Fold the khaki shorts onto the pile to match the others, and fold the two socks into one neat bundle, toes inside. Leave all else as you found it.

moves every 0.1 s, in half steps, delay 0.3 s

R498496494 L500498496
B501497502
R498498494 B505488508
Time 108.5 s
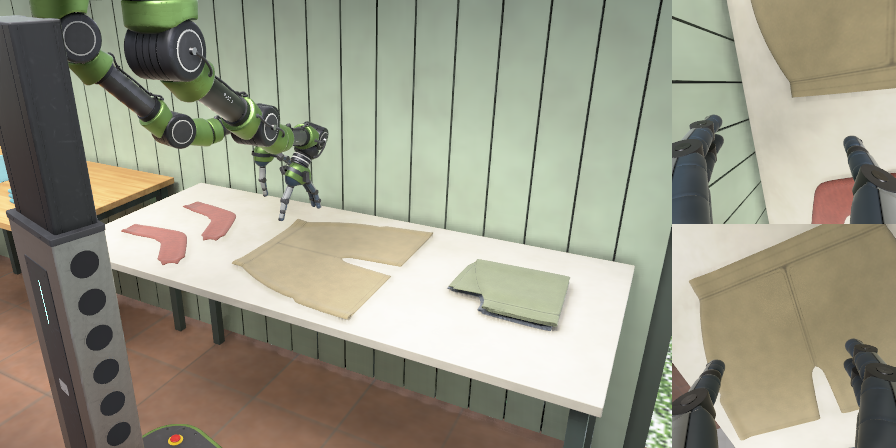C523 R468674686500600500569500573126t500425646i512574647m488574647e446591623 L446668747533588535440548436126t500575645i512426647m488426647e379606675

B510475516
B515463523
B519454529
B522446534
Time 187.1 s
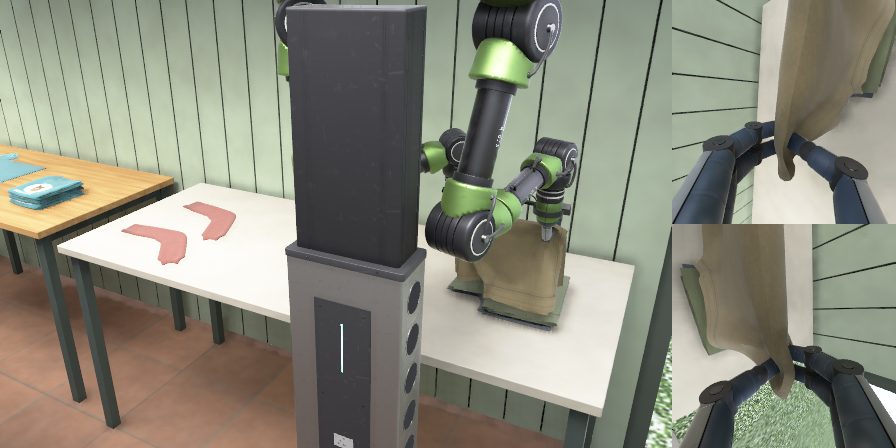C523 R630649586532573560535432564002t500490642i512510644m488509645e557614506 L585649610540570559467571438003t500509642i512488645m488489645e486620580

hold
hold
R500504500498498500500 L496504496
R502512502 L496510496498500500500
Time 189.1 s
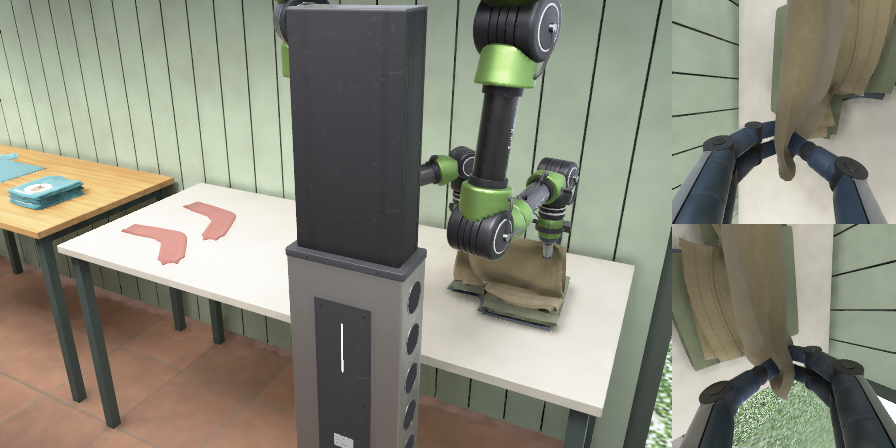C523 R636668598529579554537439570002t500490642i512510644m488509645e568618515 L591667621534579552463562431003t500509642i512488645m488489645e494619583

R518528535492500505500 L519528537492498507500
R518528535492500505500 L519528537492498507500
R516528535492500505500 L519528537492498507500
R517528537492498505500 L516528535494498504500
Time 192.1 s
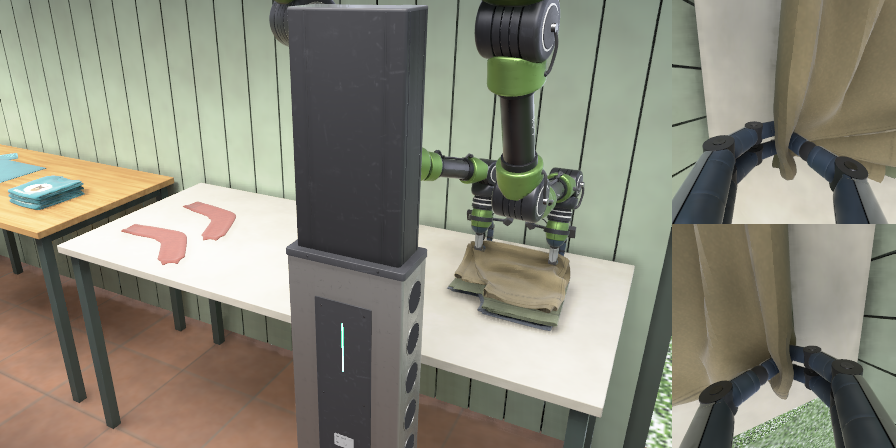C523 R651690626518592535543461581002t500490642i512509644m488509644e598615552 L606690650519592535457540419003t500509642i512489645m488490645e531602606

hold
R498502500 L496502498
R498516500e502516504 L498516500e504514504
R498532498e502534504 L498532500e504532504
R496546498e502548502 L496546498e502548502
R498544498e502548502 L498544498e500548502
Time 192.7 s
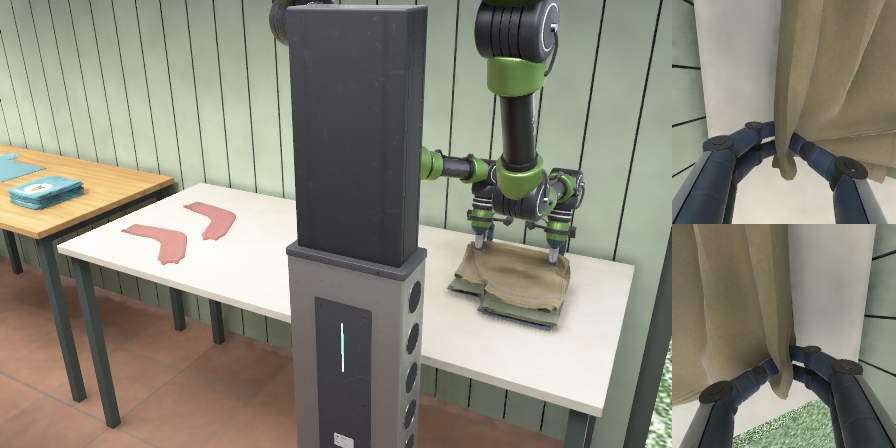C523 R651691626518592535543461581002t500490642i512509644m488509644e598615553 L606691650519592535457540419003t500509642i512489645m488490645e532601606

R498532500e502536504 L496534498e502536502
hold
hold
hold
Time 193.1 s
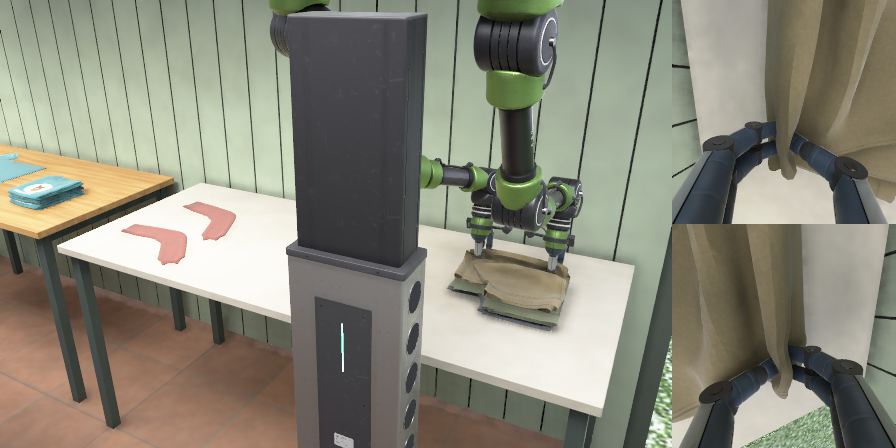C523 R651698626518592535543461581002t500490642i512509644m488509644e598622553 L606698650518592535457540419003t500509642i512489645m488490645e532608607

hold
R498500498
hold
L498498500
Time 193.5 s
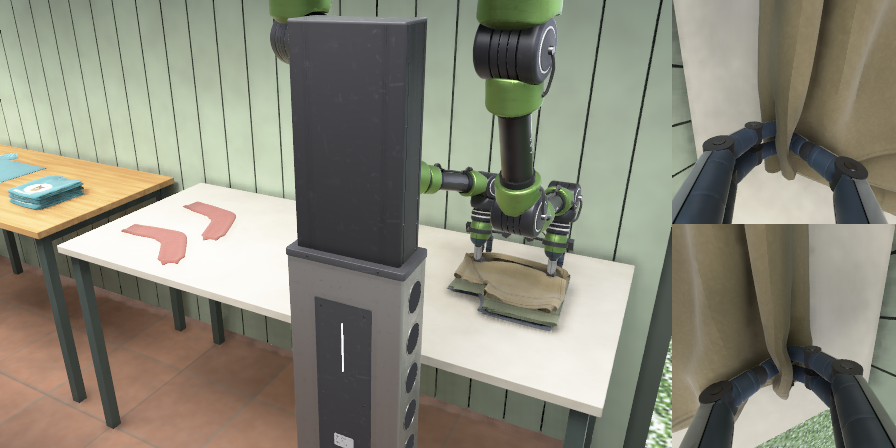C523 R651700626518592535543461581002t500490642i512509644m488509644e598624553 L606700650519592535457540419003t500509642i512489645m488490645e532611606

R498498498e502506502 Le500508500
Re500518502 Le496522498
Re500530500 L498498498e492536497
Re500538500 Le490546495
Re500542500 Le490550495
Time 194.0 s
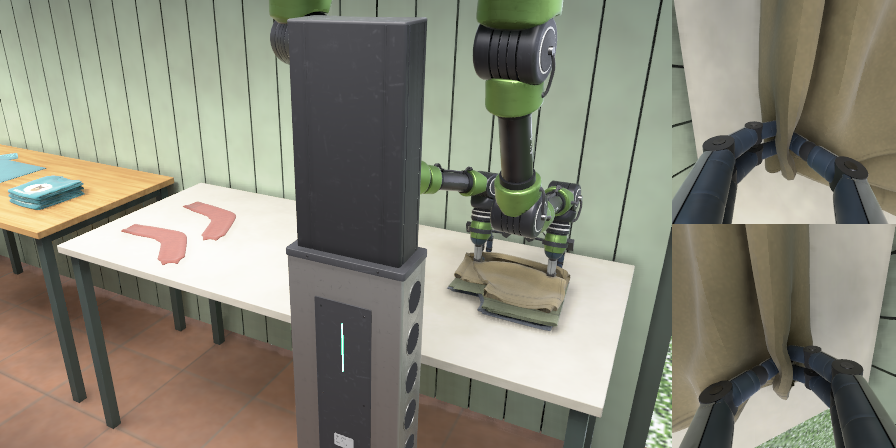C523 R651700626518592535543461581002t500490642i512509644m488509644e598624553 L606700650519592535457540419003t500509642i512489645m488490645e532611606

Re500542500 Le492550497
R498500500e500538500 Le494544498
Re502530502 L498500500e496534498
R498500500 Le500522500
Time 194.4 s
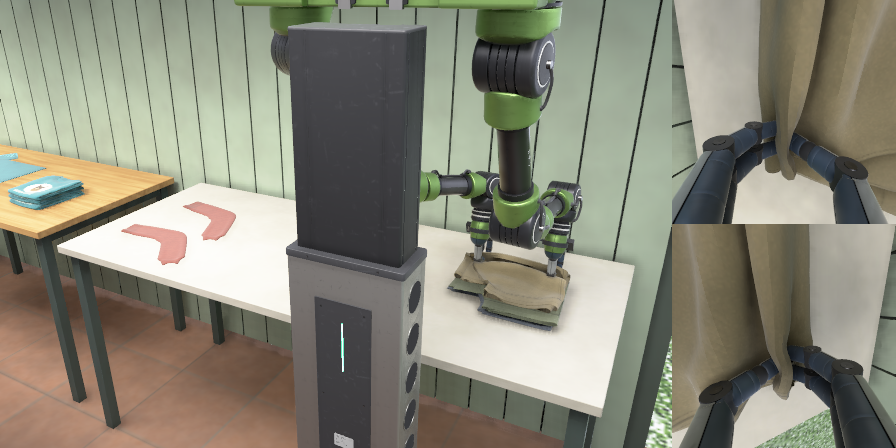C523 R651700626518592535543461581002t500490642i512509644m488509644e597631552 L606700650519592535457540419003t500509642i512489645m488490645e529619605

hold
hold
hold
R502496502 L498496502498500500500
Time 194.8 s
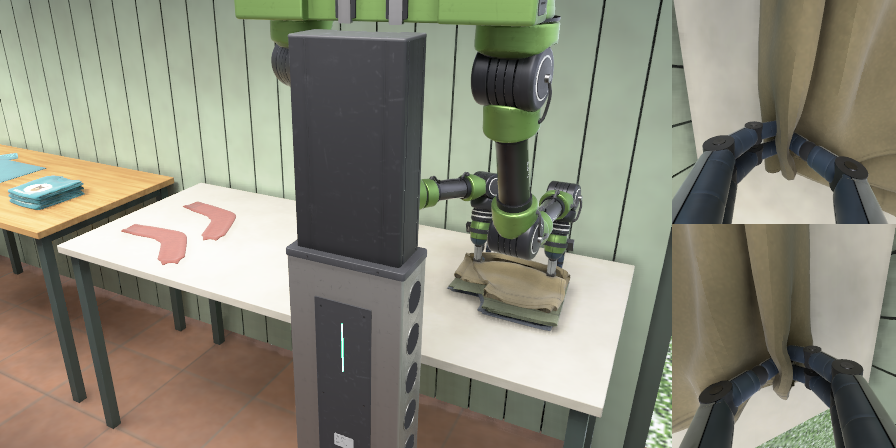C523 R651700626518592535543461581002t500490642i512509644m488509644e597637551 L606700650519592535457540419003t500509642i512489645m488490645e528626605

R505492508 L500490506
R507492512 L503488512496500502500
R507492512 L503490514
R507494512 L505494514
R505494512498500500500 L503496512498500500500
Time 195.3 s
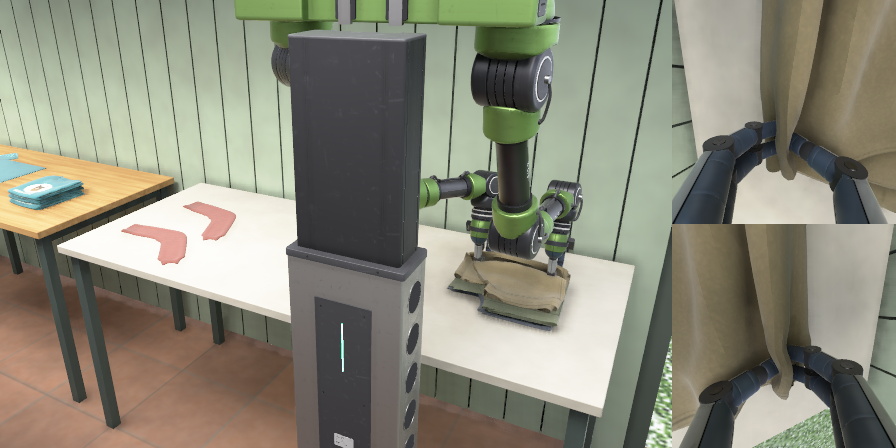C523 R651699627518592535543461581002t500490642i512509644m488509644e597637552 L606699651518592534457539419003t500509642i512489645m488490645e528626605

R505496512 L505496514498500500500
R505496512 L505496514
R505498512498500500500 L505498514
R505498514498500502500 L505498512498500502500
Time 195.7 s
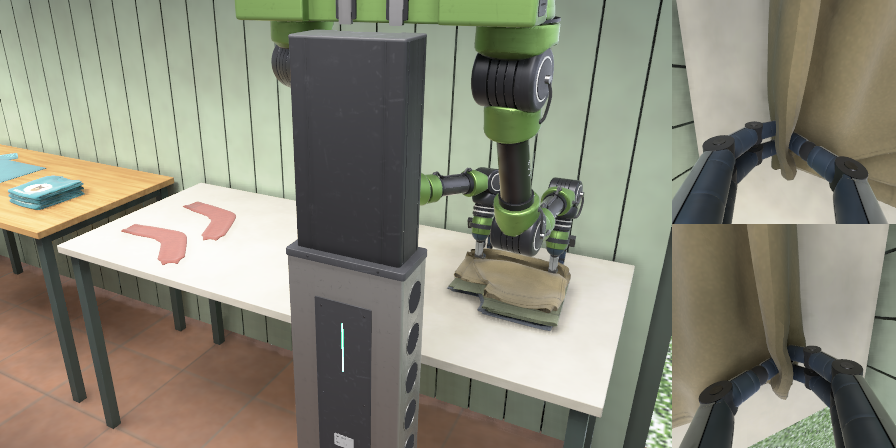C523 R653698629518592534543461582002t500490642i512509644m488509644e599636554 L607698653518593533456537418003t500510642i512489645m488490645e531624607

R505496512 L505498512i500516493
R505496512t500518491 L503498510t500482490m500516493
R505494510498500500500t500513494i500490496m500490496 L503494510498500500500t500487494i500511496m500511496
R505492510t500500501i500501500m500501500 L501492508t500501500i500501500m500499500
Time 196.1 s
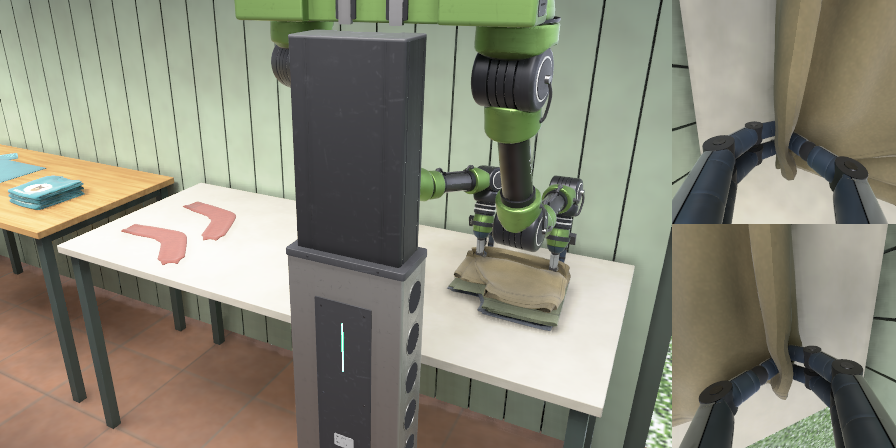C523 R654698632517593533544463582002t500490642i512509645m488509644e601635557 L609698656517593532456536418003t500510642i512489645m488490645e533621610

R503490510t500489503i500511502m500511502 L503490508498500500500t500512503i500491502m500490502
R503488510498500500500t500490503i500509502m500509502 L503490510t500510503i500492502m500492502
R503490510t500482502i500516501m500516501 L503490510t500517502i500485501m500486501
R503492510498500502500t500494501i500505501m500505501 L503490510t500506501i500495500m500495500
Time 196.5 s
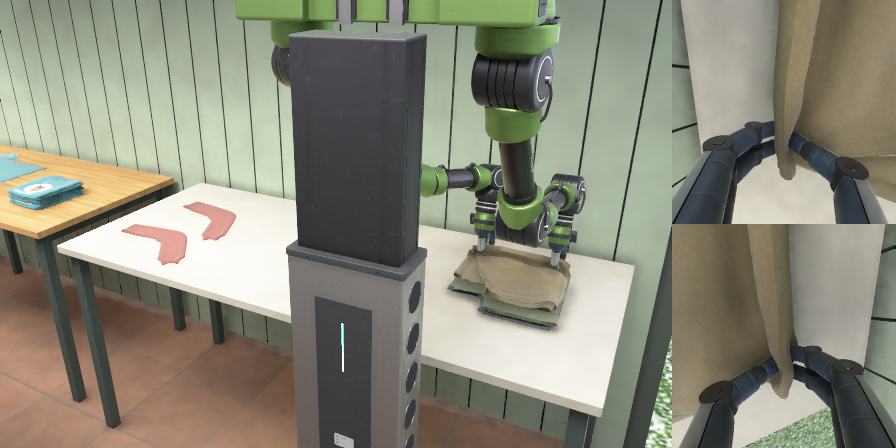C523 R655697634517593532544464582005t500489643i512511645m488511645e603633560 L609697658516594531456535417007t500512643i512488645m488488645e536619612

R503492510t500491500i500510500m500510500 L503492510t500510500i500490500m500490500
R503490510t500497500i500504500m500504500 L503490510t500502500i500497500m500496500
R505490510498500500500t500490500i500511500m500511500 L503490510t500510500i500489500m500489500
R505492508 L503490508
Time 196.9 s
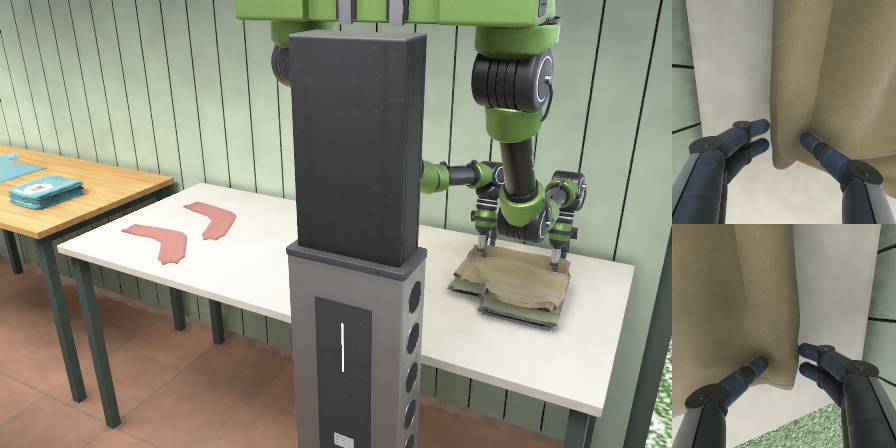C523 R656696636516594531544465583033t500474646i512524647m488524647e604632562 L610696660516594530456534417032t500526646i512476647m488477647e537617613

L500494506
hold
R498496500 Li500499500
hold
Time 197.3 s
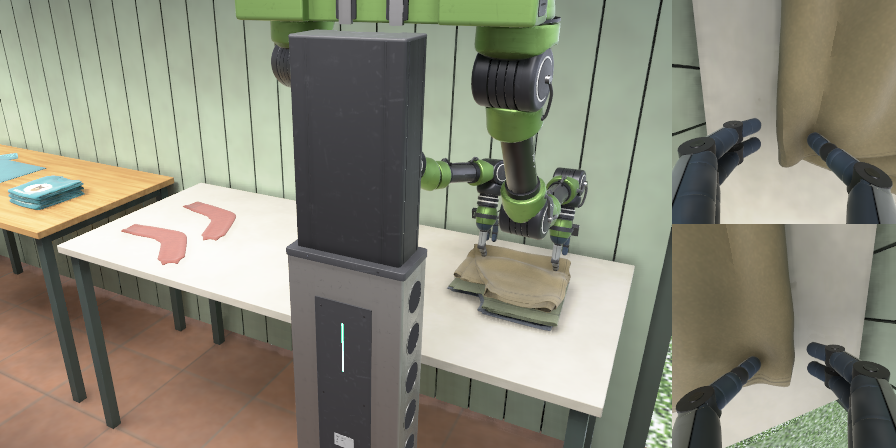C523 R657695637516594530544466583052t500465646i512534647m488534647e606631564 L611695661516594530456534417052t500535646i512466647m488466647e538615615

hold
hold
R498498502 L500498502
R500498506 L502498506
R501498508502500498500 L505500510502500498500
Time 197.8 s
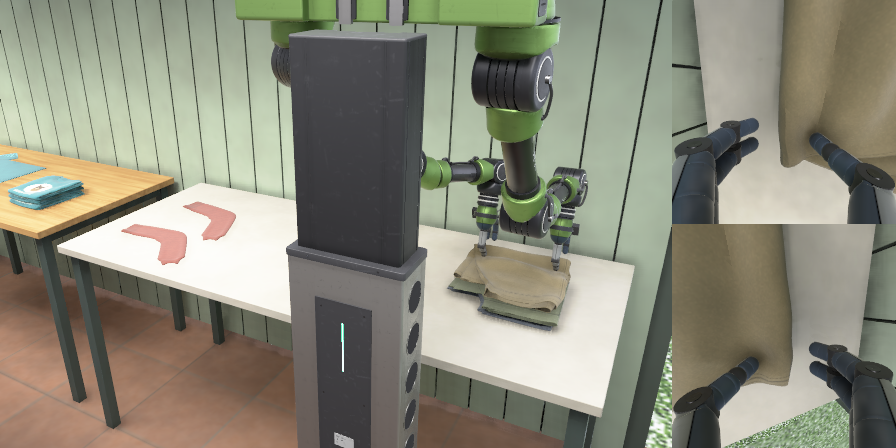C523 R657695638516594530544466583054t500464646i512535647m488535647e606630565 L612695662516594530456534417055t500537646i512465647m488465647e539615615

R503498510 L503500510
R503500510504500498500 L503500510504500498500
R503498510 L503498510
R503500508 L503500508
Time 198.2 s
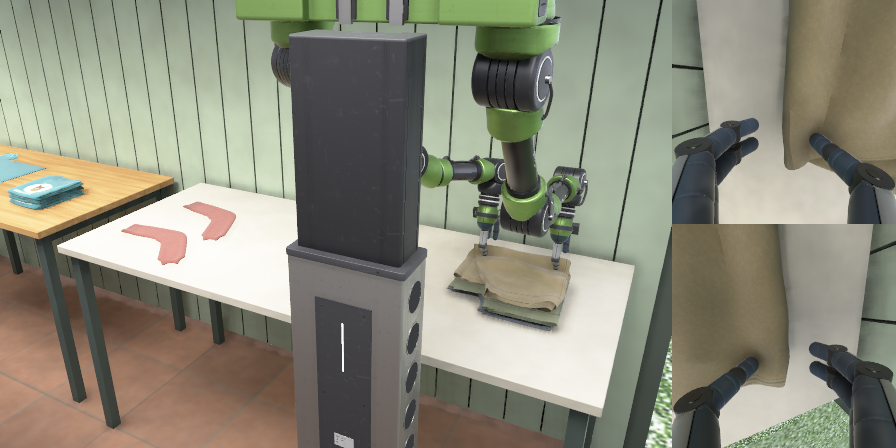C523 R658695639516594531544465583054t500464646i512535647m488535647e606630565 L613695663517594531456535417055t500537646i512465647m488465647e540613616

R503500508502502500500 L500500506502500498500
R503502508504500498500 L500502506
R502502506504500498500 L500502506502500498500
R500506504 L500504504502500500500
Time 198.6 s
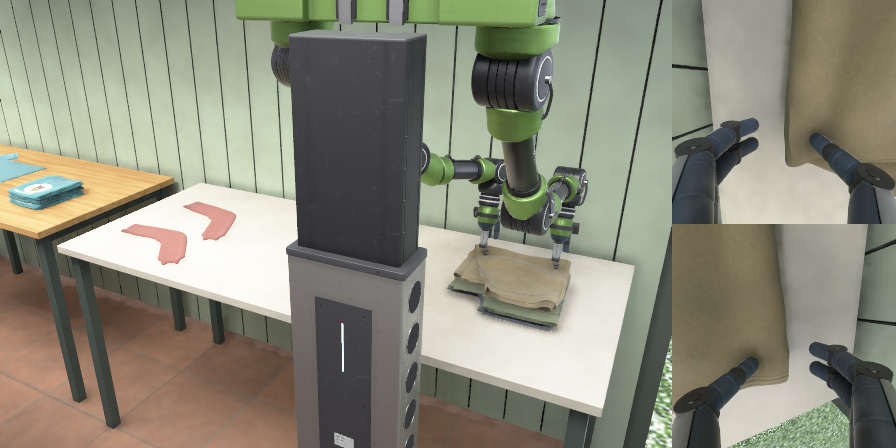C523 R659695640517593532544464582054t500464646i512535647m488535647e607629566 L613695665517593532456536418055t500537646i512465647m488465647e541611617

R498508504 L500506504504500500500
R498510504502500498500 L498510502
R498510504 L498510500502500498500
R498512500 L498510500
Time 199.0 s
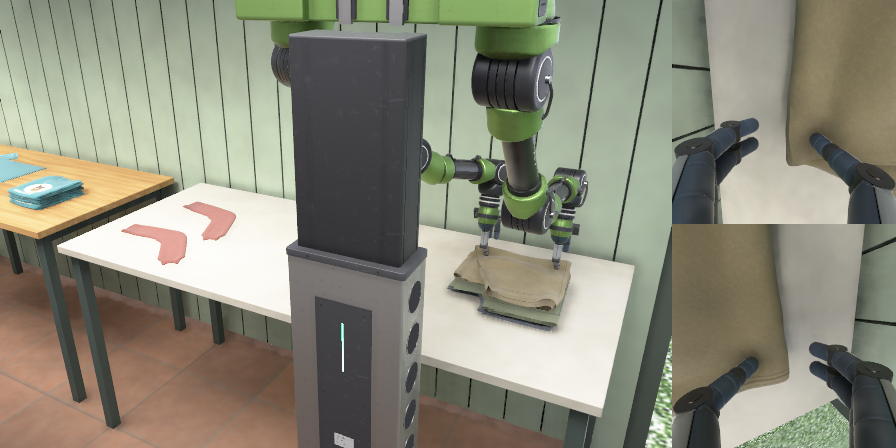C523 R659696642518593533544462582054t500464646i512535647m488535647e607629567 L614696666518593533456538418055t500537646i512465647m488465647e542610618

R498510500 L496510498
R496512498 L496512500
R496512498 L494512500
R498498500t500499500 L496496498
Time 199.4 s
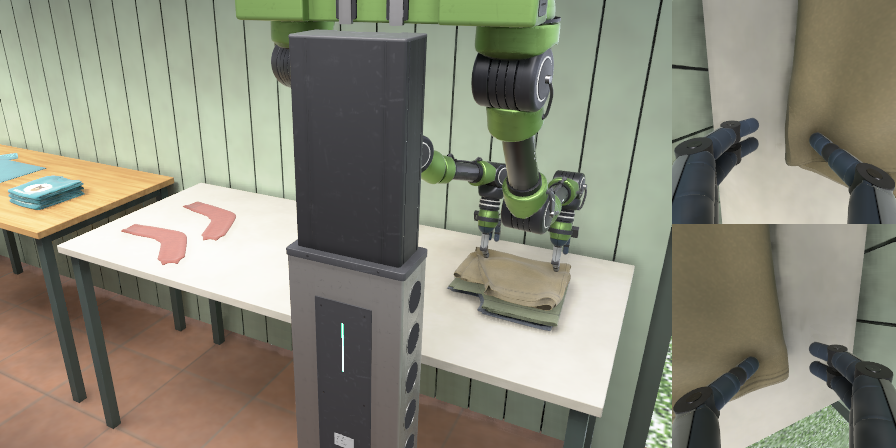C523 R660698643518592534543461581054t500464646i512535647m488535647e607629567 L615698667518592534457539419055t500537646i512465647m488465647e543608618

R498496500t500498500 L496494498t500501500
Rt500497500
hold
Rt500498500 Lt500501500
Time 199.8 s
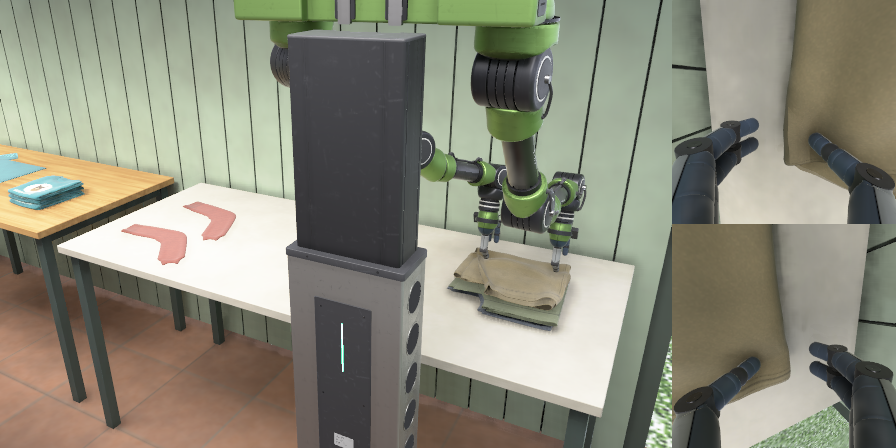C523 R659698642518592534543462581053t500465645i512535647m488535647e608628568 L614699666519592534457539419054t500536646i512465647m488465647e545606619

Lt500501500
R496498498t500498500 L496496498
R496492498502500500500 L496490498
R496484496504500500500 L496482496502500500500
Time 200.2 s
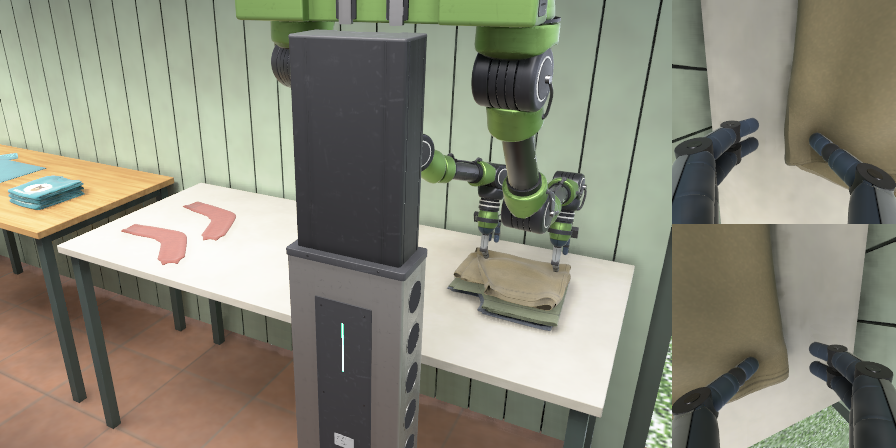C523 R659698643518592534543461581055t500464645i512535647m488535647e607629567 L615699667518592534457539419054t500536645i512465647m488465647e544608619

R496470494508500497500 L492468495504500498500t500501500
R495460490510500495500t500500501i500499500m500499500 L489454491508500495500t500499500i500501500m500501500
R491448485512502493500t500502501 L483444485510498493500
R487442481514504493500t500504500i500497500m500498500 L476438478510496493500t500497500i500503500m500503500
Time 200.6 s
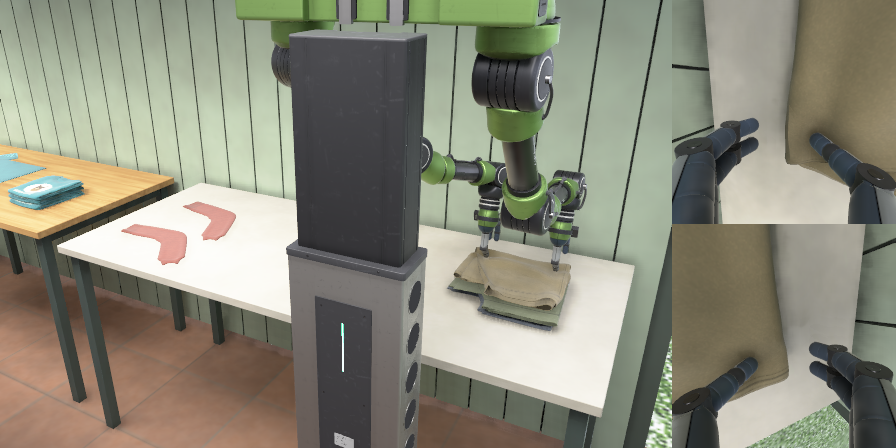C523 R659697642518592535543460581056t500463645i512535647m488535647e607629567 L615697667518592535457539419055t500537645i512465647m488465647e543609618

R482438475516506495500t500506499i500495499m500495499 L470438474507492491500t500494499i500505499m500505499
R478440471516508497500t500503500i500497500m500497500 L466438474507488489500t500497500i500503500m500503500
R476442470518510499500t500505499i500496499m500496499 L464442472507484485500t500495499i500504499m500504499
R474446468518512499500t500510498i500492499m500492499 L462444471505482486500t500491498i500508499m500508499
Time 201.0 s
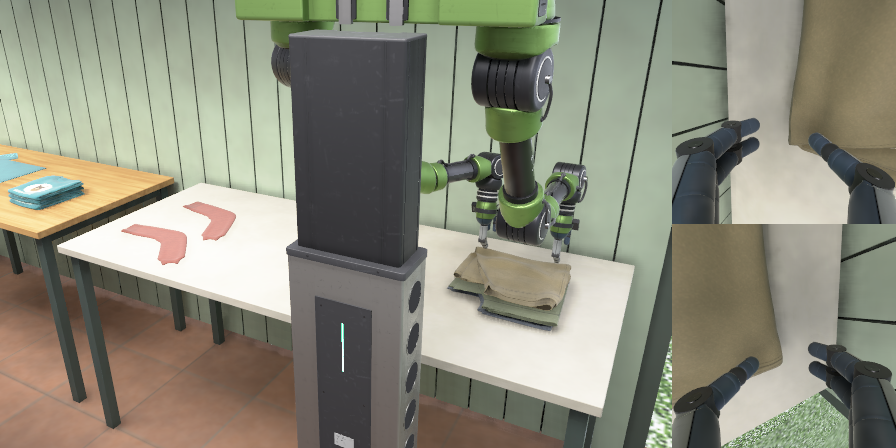C523 R658688640522588541543453577052t500465646i512534647m488534647e603633561 L612687664521589540459545420051t500535645i512466647m488467647e535619612

R471448464518514501500t500502500i500498500m500498500 L458450467505482486500t500499500i500501500m500501500
R469450460518514501500t500498501i500501501m500501501 L456452467503480486500
R467454460518514503500 L455458463503480484500
R463458460516516505500i500502500 L457462465501480484500t500502501
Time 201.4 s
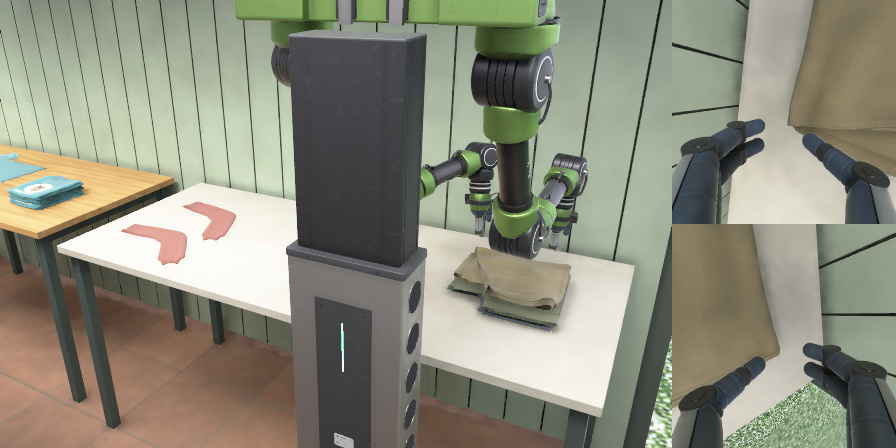C523 R654678635526583549547445569037t500473644i512527646m488527646e598637552 L606677659524586545471551419037t500527644i512473646m488473646e524628605

R461464463517516507500m500501500 L459468463501480484500
R459468463515516507500 L461472465499480486500
R462476467512514505500 L466478468499482486500
R466480468510512505500 L470482472497484488500
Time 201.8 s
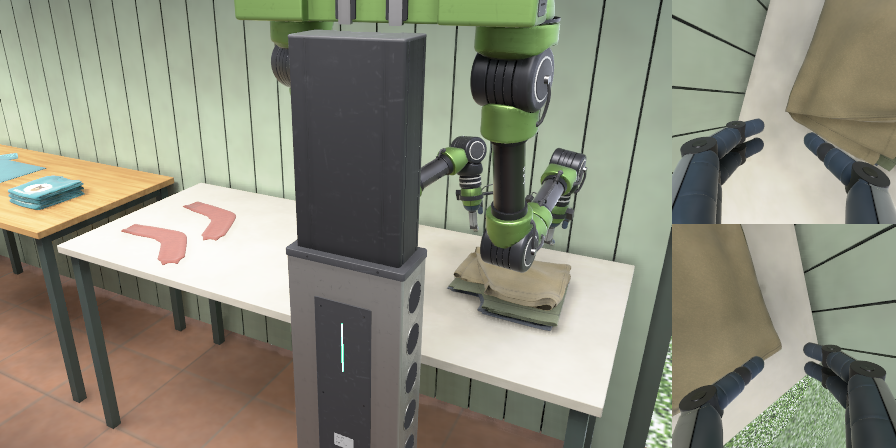C523 R649670628529578555554439558043t500470646i512529647m488529647e592640543 L598670653527583549486554417043t500531645i512470646m488471646e515634599

R472488476508510505500 L477488480497488490500
R479492481506508506500 L483492485500492494500
L489496491
L496498494500498498500
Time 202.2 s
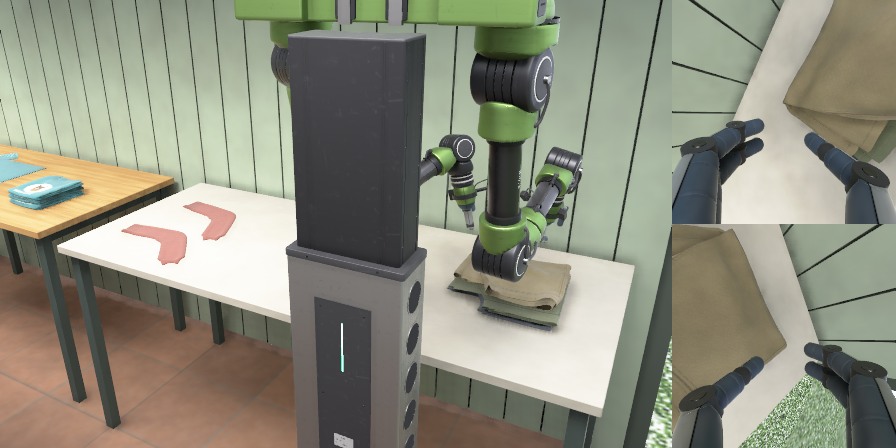C523 R643666623531575558560437549043t500469646i512530646m488530647e585641535 L593666648528581551498554416043t500531646i512470646m488471646e507638594

R498498498
hold
hold
R502502494500498498500t500497500i500502500m500502500 L504502498500502502500t500502500i500498500m500497500
